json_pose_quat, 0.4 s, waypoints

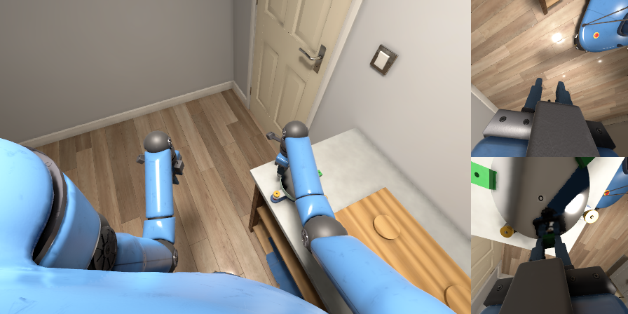R 587 -16 88, 0 0 -100, -95 30 0, 23. L 420 363 98, 4 -2 -100, -99 -10 -4, 30. Base. Camera 97 22 852, 53 17 -83, 31 -95 0
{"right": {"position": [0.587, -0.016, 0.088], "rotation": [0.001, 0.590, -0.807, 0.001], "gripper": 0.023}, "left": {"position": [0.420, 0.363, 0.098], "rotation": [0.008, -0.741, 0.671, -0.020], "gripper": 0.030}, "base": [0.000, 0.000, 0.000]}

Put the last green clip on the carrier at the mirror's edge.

{"right": {"position": [0.587, -0.016, 0.087], "gripper": 0.038}, "left": {"position": [0.420, 0.364, 0.098]}}
